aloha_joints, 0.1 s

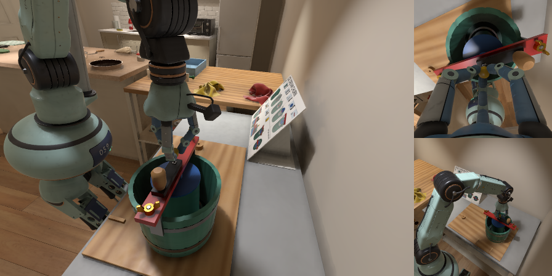R joints 33 20 95 5 59 114, 417 -270 1046, 0 0 -100, -86 -51 0, 13, tips 0 -13 146, 14 8 146, -12 7 145. Torso joints 280. Base. Camera 496 -586 1295, -3 83 -56, 100 6 4
[0.578, 0.351, 1.652, 0.086, 1.027, 1.993, 0.09, 0.000, -0.013, 0.146, 0.014, 0.008, 0.146, -0.012, 0.007, 0.145, 0.280, 0.000, 0.000, 0.000]

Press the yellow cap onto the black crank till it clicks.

[0.577, 0.360, 1.662, 0.087, 1.008, 1.993, 0.00, 0.000, 0.000, 0.139, -0.003, -0.003, 0.136, 0.004, -0.002, 0.136, 0.280, 0.000, 0.000, 0.000]
